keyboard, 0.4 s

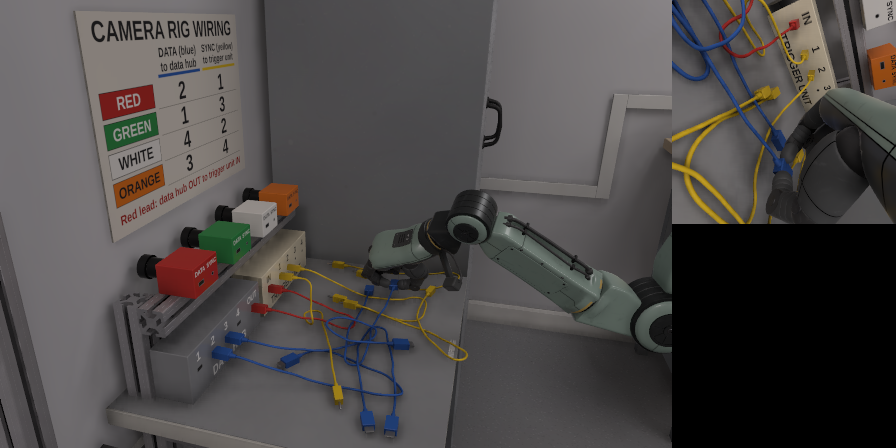R 111 490 936, 7 85 53, -96 -8 26, 5, tips 21 37 129, 24 68 131, 8 54 76, -13 52 67. Camera 512, 0 36 93, 100 0 0

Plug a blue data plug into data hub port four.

> a44 r33 s5 q12 x5 thumb 0 -2 1 index 0 1 1
